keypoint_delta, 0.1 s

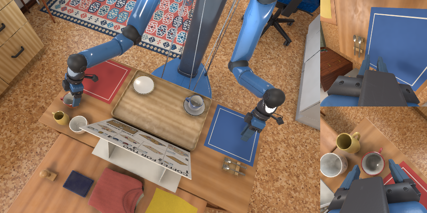R -369 860 436, -36 91 -22, -53 0 85, 86. L 450 838 249, -20 87 -45, 35 50 79, 24. Base. Camera 926, 6 91 42, 100 -7 0

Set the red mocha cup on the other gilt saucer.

R493518495500499500500499500
